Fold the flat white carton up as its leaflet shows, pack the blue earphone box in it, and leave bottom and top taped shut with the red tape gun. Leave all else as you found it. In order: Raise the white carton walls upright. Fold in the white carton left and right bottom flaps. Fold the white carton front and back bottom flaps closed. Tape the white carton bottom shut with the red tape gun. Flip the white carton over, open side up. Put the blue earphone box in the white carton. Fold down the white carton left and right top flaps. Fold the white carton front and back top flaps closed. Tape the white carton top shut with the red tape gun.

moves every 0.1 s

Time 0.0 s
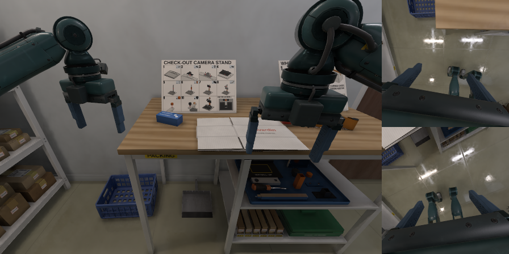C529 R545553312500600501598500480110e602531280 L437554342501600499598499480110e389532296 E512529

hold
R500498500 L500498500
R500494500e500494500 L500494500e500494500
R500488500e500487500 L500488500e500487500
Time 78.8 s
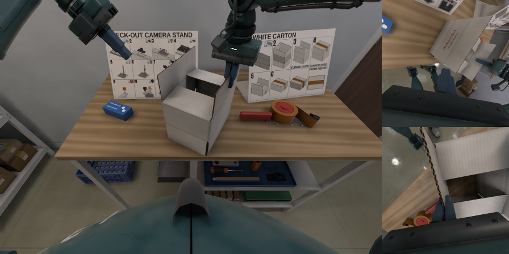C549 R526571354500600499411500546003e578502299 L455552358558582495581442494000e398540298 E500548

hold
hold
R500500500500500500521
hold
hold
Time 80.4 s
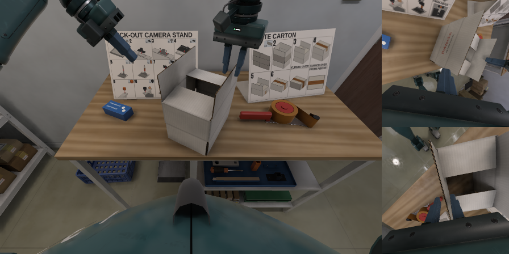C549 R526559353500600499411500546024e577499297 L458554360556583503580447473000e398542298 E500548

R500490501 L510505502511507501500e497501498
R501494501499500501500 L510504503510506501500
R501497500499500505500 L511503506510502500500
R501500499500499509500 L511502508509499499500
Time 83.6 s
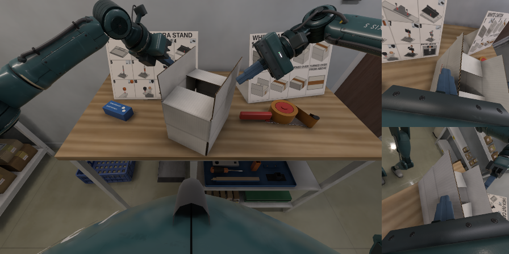C549 R531564351423562486437429532000e608528291 L482566377548572550585474455000e403550301 E500548

R494500503 L506499498
R493500503 L508500497
R492500503 L508500496
R492499504 L507500496
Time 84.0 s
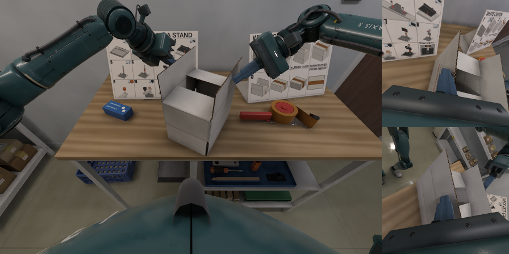C549 R528565352423562486437429532000e606528292 L485565375548572549585473455000e405549301 E500548

R493499504 L506500496500500501500
R492500504 L507500496501500502500
R491500504 L508500496
R491500504 L509500495500501501500
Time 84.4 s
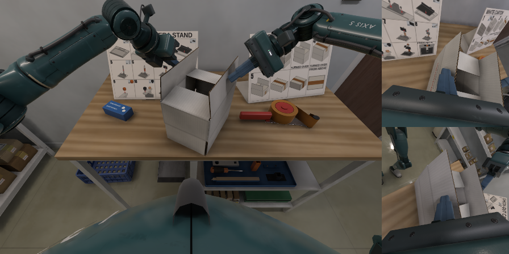C549 R525565354423563486437430532000e604528294 L487565374546573551586476456000e406549302 E500548

R490500504 L510500495500501501500
R491501504 L510500495501501501500
R491501504 L510500495501501501500
R489501503 L512500494501501501500
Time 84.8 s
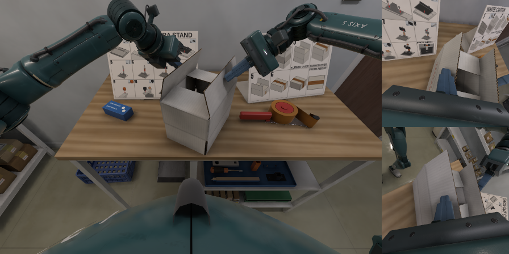C549 R523565356424563486436430532000e601528296 L489566373543574552587479456000e407548303 E500548

R487502503500500501500 L515500493
R486503504 L518501492500502499500
R484504505 L520502490500503499500
R482506506 L523504489500504499500
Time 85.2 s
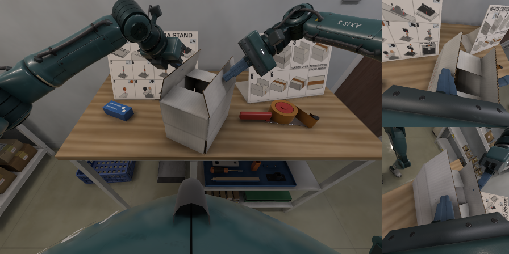C549 R522566357424564486436431533000e600528297 L489566373539574555589484458000e408548304 E500548

R480508506 L526506488500505499500
R479510507 L529508486499505498500
R478512507 L531510485498506498500
R478512507 L532510485
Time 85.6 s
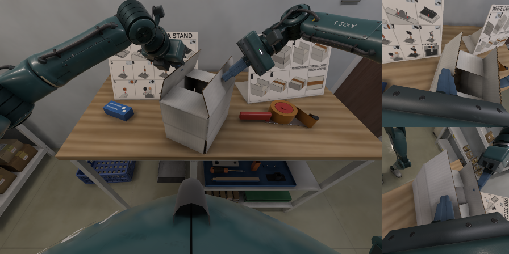C548 R522566358424564485436431533000e599528299 L489566374534574558591490460000e410547305 E500548

R500502503500500500514 L500502503500500500500
R500502503500500500505 L500502503499500499500
hold
hold
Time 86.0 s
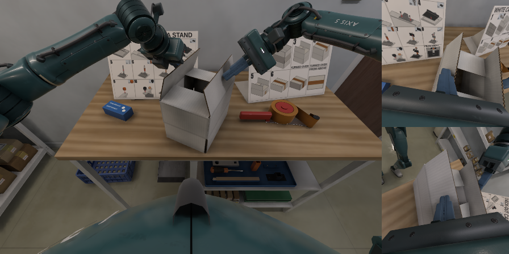C549 R522565358425564485435431533000e599528298 L488565374532574559592491461000e409547304 E500548

hold
R503502495 L500504502
R509502492 L495504505
R511501491 L491503507
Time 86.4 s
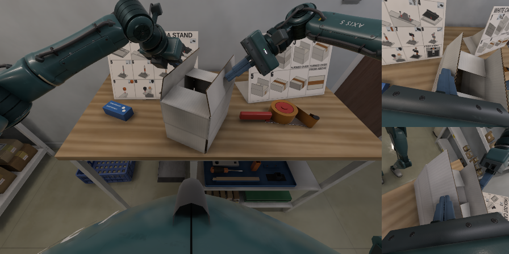C549 R525565356424564486436431533000e601528296 L487565375534574558591490460000e409547304 E500548

R511501493 L491502506
R509499496 L492500505
R507498498 L493498503
R505497500500501497500 L493497500497501501500
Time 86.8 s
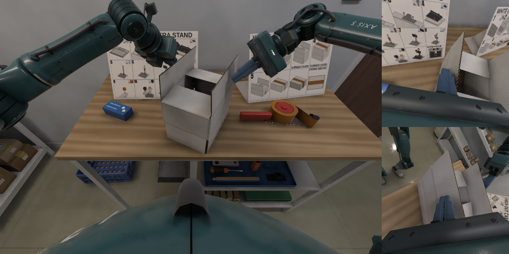C549 R528565354424564485436431533000e604528294 L483566377534574558591490460000e407547303 E500548

R504495503500503493500 L494495497494503501500
R503491505501504492500 L495492493493504501500
R503488507501504492500 L495489491493503501500
R503486510501504492500 L495486488493503502500
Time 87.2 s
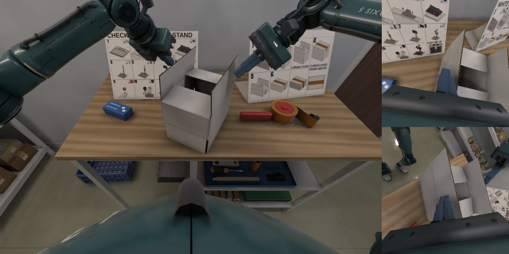C549 R530561356431572490430438536000e603523294 L481562374535580548589487457000e407544303 E500548

R502484512501503492500 L496484487493504502500
R502482513501503492500 L497483485493504501500
R501482513501503493500 L498484485493503501500
R501488508501502495500 L499490490
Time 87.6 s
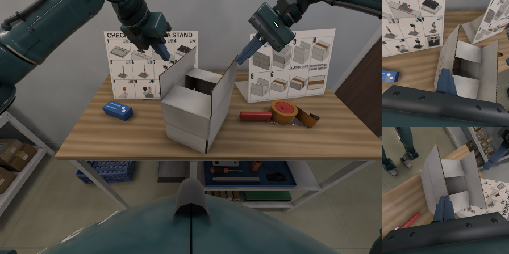C549 R531555361439579494426445538000e597517296 L480556369536585539587484454000e407539304 E500548

hold
hold
L500500501
hold
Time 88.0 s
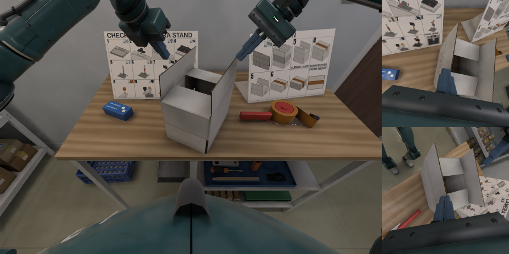C549 R531553363441581495424447539000e596516296 L479554367536586537587484453000e407539304 E500548

hold
B504500500
B517500500
L500501501499500500500 B531500500
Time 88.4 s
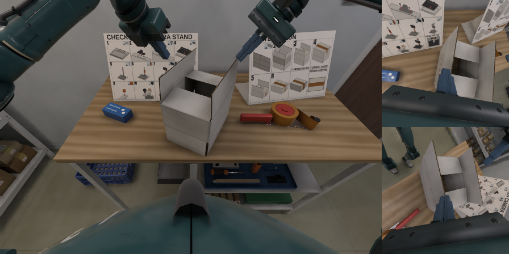C548 R531553363441581495424447538000e596516296 L479554367536586537587484453000e407539303 E500548

B538500500
R500502503 B534500500
B520500500
hold
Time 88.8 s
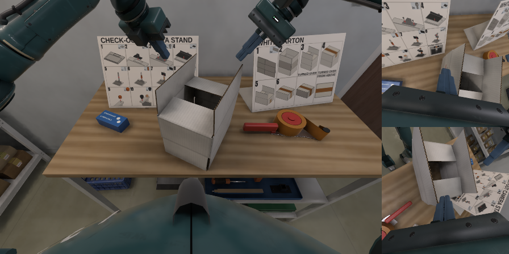C549 R531553362441581494424447539000e596516295 L479555367536586536587483453000e408539303 E500548

hold
hold
hold
hold
